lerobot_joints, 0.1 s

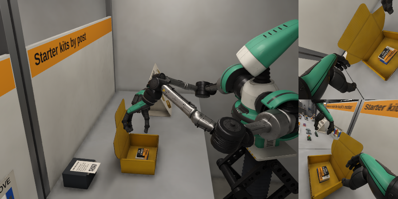R joints 34 56 -16 104 87 -59 -5, 539 -228 207, 13 42 -90, 83 45 33, 37, tips 15 21 125, 21 73 126, 4 72 126, -13 72 122, -28 73 109. L joints 93 27 -72 85 63 -84 23, 587 63 256, 1 22 -98, -89 46 9, 54, tips 15 -8 124, 21 -77 125, 4 -77 125, -13 -78 122, -27 -76 109. Torso joints 297. Base. Camera 648 1073 809, -10 -92 -38, -99 11 0
{"right_j1.pos": 34.3, "right_j2.pos": 56.2, "right_j3.pos": -16.0, "right_j4.pos": 103.8, "right_j5.pos": 87.4, "right_j6.pos": -58.7, "right_j7.pos": -5.2, "right_grip.pos": 38, "right_thumb_x.pos": 14.8, "right_thumb_y.pos": 20.7, "right_thumb_z.pos": 124.6, "right_index_x.pos": 20.9, "right_index_y.pos": 72.7, "right_index_z.pos": 125.6, "right_middle_x.pos": 3.9, "right_middle_y.pos": 72.0, "right_middle_z.pos": 125.5, "right_ring_x.pos": -13.0, "right_ring_y.pos": 71.6, "right_ring_z.pos": 121.6, "right_little_x.pos": -27.8, "right_little_y.pos": 73.4, "right_little_z.pos": 109.2, "left_j1.pos": 92.9, "left_j2.pos": 27.0, "left_j3.pos": -71.7, "left_j4.pos": 84.8, "left_j5.pos": 63.1, "left_j6.pos": -83.7, "left_j7.pos": 23.2, "left_grip.pos": 56, "left_thumb_x.pos": 15.1, "left_thumb_y.pos": -8.3, "left_thumb_z.pos": 124.3, "left_index_x.pos": 20.7, "left_index_y.pos": -76.8, "left_index_z.pos": 125.5, "left_middle_x.pos": 4.0, "left_middle_y.pos": -77.0, "left_middle_z.pos": 125.2, "left_ring_x.pos": -12.7, "left_ring_y.pos": -77.8, "left_ring_z.pos": 121.8, "left_little_x.pos": -27.2, "left_little_y.pos": -76.0, "left_little_z.pos": 109.3, "t1.pos": 297.3, "forward.pos": 0.0, "left.pos": 0.0, "turn_left.pos": 0.0}

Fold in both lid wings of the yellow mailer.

{"right_j1.pos": 37.1, "right_j2.pos": 59.8, "right_j3.pos": -14.1, "right_j4.pos": 103.0, "right_j5.pos": 83.6, "right_j6.pos": -59.5, "right_j7.pos": 14.7, "right_grip.pos": 32, "right_thumb_x.pos": 14.8, "right_thumb_y.pos": 23.7, "right_thumb_z.pos": 124.6, "right_index_x.pos": 20.9, "right_index_y.pos": 68.8, "right_index_z.pos": 125.1, "right_middle_x.pos": 3.9, "right_middle_y.pos": 68.9, "right_middle_z.pos": 125.0, "right_ring_x.pos": -13.0, "right_ring_y.pos": 69.7, "right_ring_z.pos": 121.6, "right_little_x.pos": -27.8, "right_little_y.pos": 71.9, "right_little_z.pos": 109.0, "left_j1.pos": 95.8, "left_j2.pos": 19.0, "left_j3.pos": -71.9, "left_j4.pos": 81.8, "left_j5.pos": 54.0, "left_j6.pos": -82.4, "left_j7.pos": 40.6, "left_grip.pos": 40, "left_thumb_x.pos": 15.1, "left_thumb_y.pos": -19.8, "left_thumb_z.pos": 124.4, "left_index_x.pos": 20.7, "left_index_y.pos": -72.4, "left_index_z.pos": 125.5, "left_middle_x.pos": 4.0, "left_middle_y.pos": -71.3, "left_middle_z.pos": 125.2, "left_ring_x.pos": -12.7, "left_ring_y.pos": -72.0, "left_ring_z.pos": 121.7, "left_little_x.pos": -27.2, "left_little_y.pos": -72.8, "left_little_z.pos": 109.2, "t1.pos": 296.2, "forward.pos": 0.0, "left.pos": -0.2, "turn_left.pos": 0.0}
